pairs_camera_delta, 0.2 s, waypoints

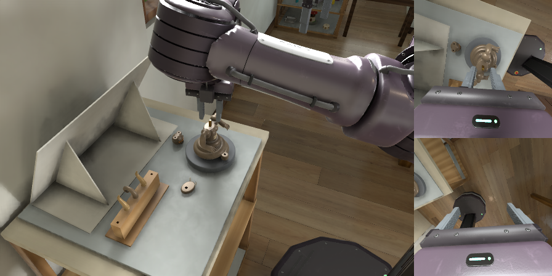R 309 -337 978, 1 72 70, 67 -52 53, 110. L 8 -60 882, 1 69 72, 98 14 -16, 33. Base. Camera 731, -1 -72 -70

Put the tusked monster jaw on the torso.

R: position x=-1 y=+0 z=-1 rotation rx=+0.1 ry=+0.0 rz=+0.0 | L: position x=-21 y=+30 z=-32 rotation rx=-0.7 ry=-14.3 rz=-14.0 grip=+22 | base forward=+0 left=+0 turn_left=+0.0
